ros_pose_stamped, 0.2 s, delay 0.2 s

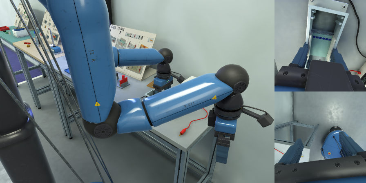R 385 -363 161, 10 -5 -99, -85 -52 -6, 94. L 513 64 49, 0 0 -100, 98 21 0, 58. Base. Camera -57 -587 619, 46 72 -52, 83 -55 -3
right_pose: {position: {x: 0.3852, y: -0.3634, z: 0.1611}, orientation: {x: -0.871, y: 0.488, z: -0.058, w: 0.004}}
right_gripper: {position: 0.0940}
left_pose: {position: {x: 0.5132, y: 0.0636, z: 0.0492}, orientation: {x: -0.630, y: -0.777, z: 0.002, w: 0.001}}
left_gripper: {position: 0.0581}
base: {forward: 0.0000, left: 0.0000, turn_left: 0.000}

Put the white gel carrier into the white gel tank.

right_pose: {position: {x: 0.3854, y: -0.3634, z: 0.1611}, orientation: {x: -0.871, y: 0.488, z: -0.058, w: 0.004}}
left_pose: {position: {x: 0.5133, y: 0.0637, z: 0.0481}, orientation: {x: -0.630, y: -0.777, z: 0.002, w: 0.001}}
left_gripper: {position: 0.0701}
base: {forward: 0.0000, left: 0.0001, turn_left: 0.000}
